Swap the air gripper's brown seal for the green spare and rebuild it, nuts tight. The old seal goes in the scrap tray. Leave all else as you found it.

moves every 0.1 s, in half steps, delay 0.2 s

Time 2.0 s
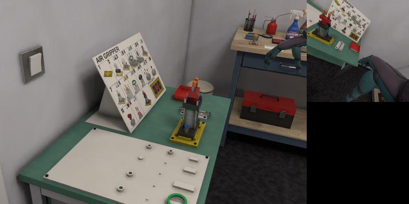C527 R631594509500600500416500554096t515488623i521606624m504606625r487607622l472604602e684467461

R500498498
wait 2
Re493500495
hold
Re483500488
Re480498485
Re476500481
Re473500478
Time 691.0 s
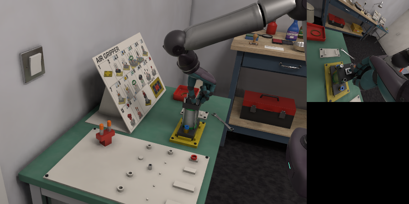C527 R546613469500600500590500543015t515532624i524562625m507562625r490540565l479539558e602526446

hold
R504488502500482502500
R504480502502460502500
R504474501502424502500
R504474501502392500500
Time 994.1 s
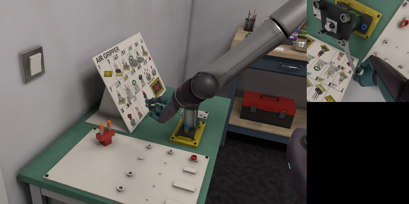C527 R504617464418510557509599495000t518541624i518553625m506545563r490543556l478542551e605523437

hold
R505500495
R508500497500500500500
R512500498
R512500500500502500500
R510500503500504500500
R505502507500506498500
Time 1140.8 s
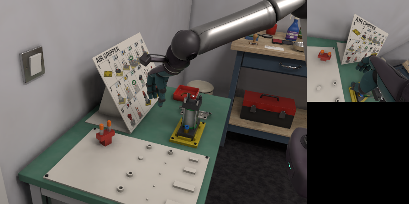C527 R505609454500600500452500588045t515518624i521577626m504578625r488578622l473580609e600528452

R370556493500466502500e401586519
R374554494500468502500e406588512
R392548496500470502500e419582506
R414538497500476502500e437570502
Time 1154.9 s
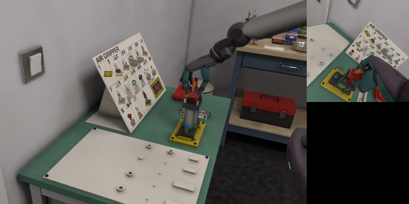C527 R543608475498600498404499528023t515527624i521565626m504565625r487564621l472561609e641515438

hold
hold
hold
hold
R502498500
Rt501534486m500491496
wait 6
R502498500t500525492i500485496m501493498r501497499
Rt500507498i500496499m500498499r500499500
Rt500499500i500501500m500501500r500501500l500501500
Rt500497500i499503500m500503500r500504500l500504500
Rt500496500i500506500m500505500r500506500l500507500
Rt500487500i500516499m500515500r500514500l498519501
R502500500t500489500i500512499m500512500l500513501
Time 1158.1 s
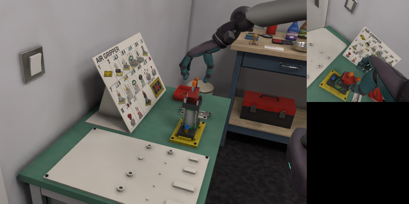C527 R544592477498600498405499532051t515514624i521580625m504580626r487580622l472581609e641515425

R536458567502546498500
R535462569502548498500
R537466571500548498500e486502486
R537466571502548498500
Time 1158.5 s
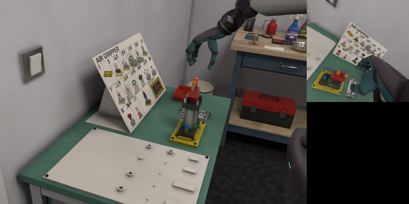C527 R549585487499600499415499553051t515514624i521580625m504580626r487580622l472581609e641515420

R535466569502546498500
R532468563502542498500
R528474552502534498500
R521482541500526498500
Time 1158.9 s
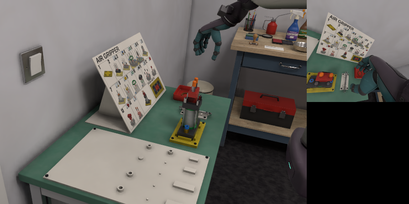C527 R554579498500600500432500573051t515514624i521580625m504580626r487580622l472581609e639515419

R515488526500516500500
hold
R505496505500504500500
hold
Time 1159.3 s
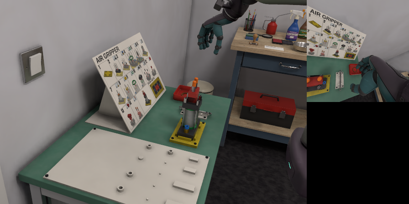C527 R557577503500600500440500580051t515514624i521580625m504580626r487580622l472581609e638515421

R502500500
hold
hold
hold
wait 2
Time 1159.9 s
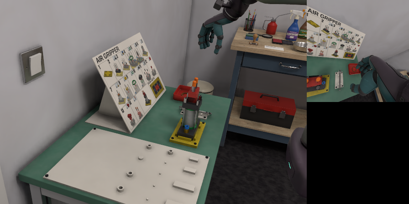C527 R557577503500600500441500581051t515514624i521580625m504580626r487580622l472581609e638515421

R502502500
hold
hold
hold
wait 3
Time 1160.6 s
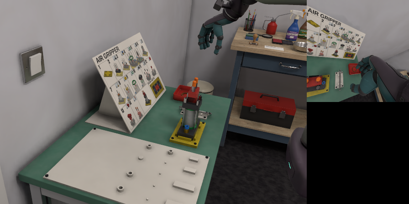C527 R557577503500600500441500581051t515514624i521580625m504580626r487580622l472581609e638515421

hold
hold
hold
hold
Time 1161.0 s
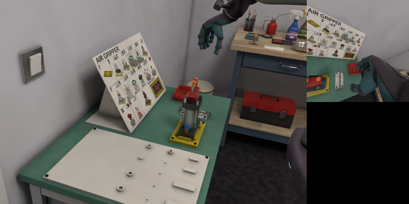C527 R557577503500600500441500581051t515514624i521580625m504580626r487580622l472581609e638515421

hold
hold
hold
hold
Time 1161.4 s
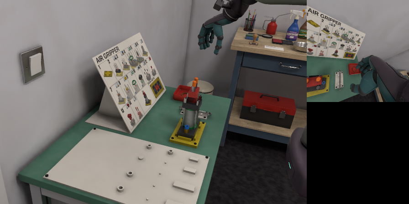C527 R557577503500600500441500581051t515514624i521580625m504580626r487580622l472581609e638515421

done
